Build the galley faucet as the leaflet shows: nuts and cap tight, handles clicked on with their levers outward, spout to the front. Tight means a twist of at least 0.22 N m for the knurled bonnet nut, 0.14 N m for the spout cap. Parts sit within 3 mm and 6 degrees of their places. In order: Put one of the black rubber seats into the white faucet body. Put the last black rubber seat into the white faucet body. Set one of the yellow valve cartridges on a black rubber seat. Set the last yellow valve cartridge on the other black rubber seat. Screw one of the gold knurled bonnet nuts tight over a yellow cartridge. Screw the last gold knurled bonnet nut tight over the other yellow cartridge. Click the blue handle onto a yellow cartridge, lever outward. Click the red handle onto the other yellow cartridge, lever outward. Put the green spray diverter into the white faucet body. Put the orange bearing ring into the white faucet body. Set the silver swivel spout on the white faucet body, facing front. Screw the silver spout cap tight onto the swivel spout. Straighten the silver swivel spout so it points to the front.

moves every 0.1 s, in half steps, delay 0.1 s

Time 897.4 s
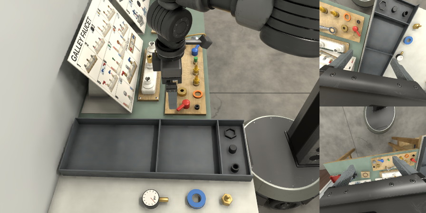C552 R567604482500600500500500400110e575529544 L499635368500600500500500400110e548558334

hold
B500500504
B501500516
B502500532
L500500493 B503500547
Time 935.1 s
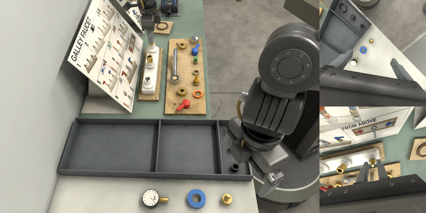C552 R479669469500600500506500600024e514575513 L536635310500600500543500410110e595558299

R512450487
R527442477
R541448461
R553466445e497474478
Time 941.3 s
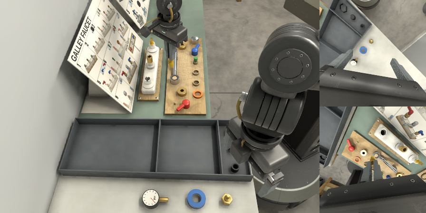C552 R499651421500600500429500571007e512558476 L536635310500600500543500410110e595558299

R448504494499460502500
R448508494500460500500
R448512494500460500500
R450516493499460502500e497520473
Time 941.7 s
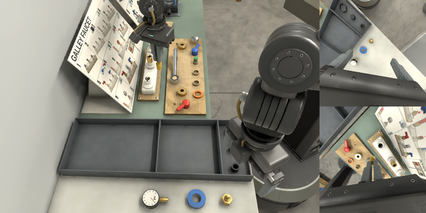C552 R486652419501600500411501545007e512559471 L536635310500600500543500410110e595558299

R455522494500460503500
R465528497502460501500e497530478
R474528498500462500500e493534485
R486526499500472500500
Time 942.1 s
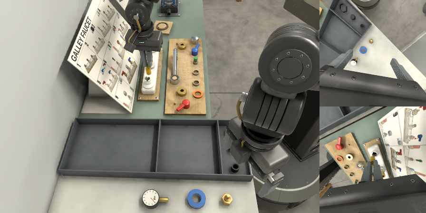C552 R478657418500600500401500517007e512563465 L536635310500600500543500410110e595558299

R494520498499484502500
R500512500499492502500
hold
hold
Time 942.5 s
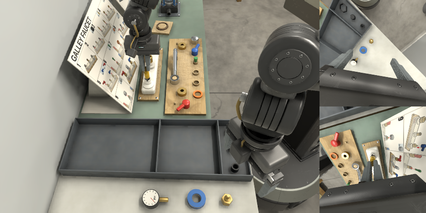C552 R476661418500600500400500506007e511567465 L536635310500600500543500410110e595558299

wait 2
R500502500
R500504500
R499508502
R499510502
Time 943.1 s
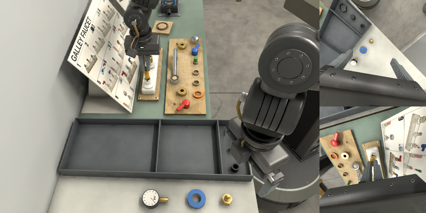C552 R476661418500600500400500506007e511568465 L536635310500600500543500410110e595558299

R500510500
R500510500
R500512500
R500512500
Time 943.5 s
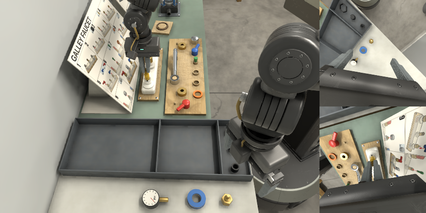C552 R476663418500600500400500506007e511569464 L536635310500600500543500410110e595558299

R500512500
R500512500
R500512500
R500512500
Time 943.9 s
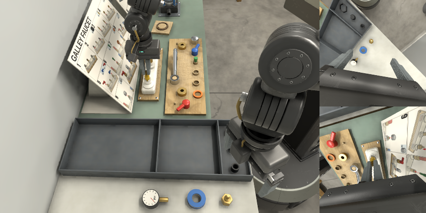C552 R476666418500600500400500506007e510571464 L536635310500600500543500410110e595558299

R500510500
R500508500
R500506500
R502506501
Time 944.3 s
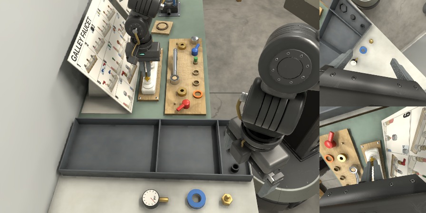C552 R476668418500600500400500506007e510572464 L536635310500600500543500410110e595558299

hold
hold
R500504500501500498517
hold
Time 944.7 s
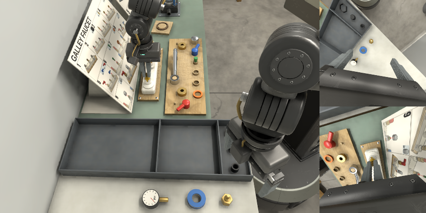C552 R476669418500600500400500506007e510573464 L536635310500600500543500410110e595558299

hold
hold
hold
R502498501
